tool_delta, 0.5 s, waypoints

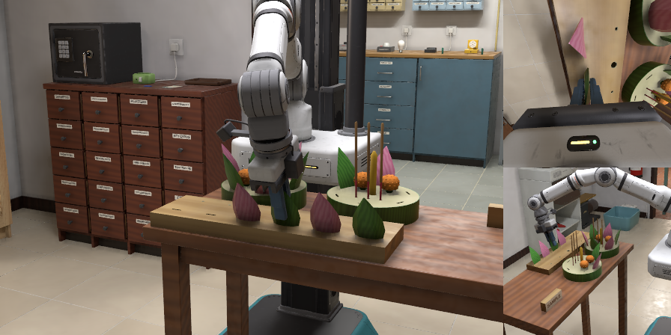R 51 328 1060, 15 94 30, 41 -34 85, 10. Base. Camera 388, 0 23 97, 100 1 0

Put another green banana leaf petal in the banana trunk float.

R493513469499500500498 B500500500
